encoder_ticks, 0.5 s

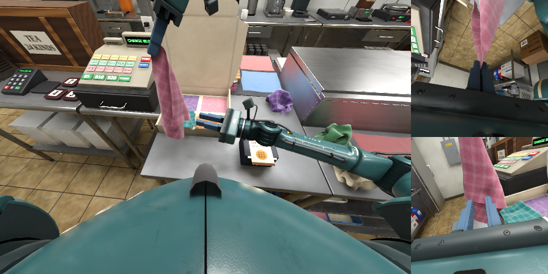R joints 47 48 -73 115 -15 9 -107, 428 14 176, 30 95 0, 95 -30 0, 22. L joints 135 3 -124 70 -54 113 -29, 455 120 373, -12 53 -84, -97 -23 -1, 2. Torso joints 435. Base. Head 0 52. Camera 104 0 496, 62 0 -79, 0 -100 0
2583,2589,1217,3353,1878,2154,828,22,3585,2085,637,2847,1437,3339,1714,2,435,0,0,2048,2048,2640

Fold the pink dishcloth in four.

2583,2589,1217,3353,1878,2154,828,22,3592,2038,624,2881,1356,3362,1636,0,435,0,0,2048,2047,2639
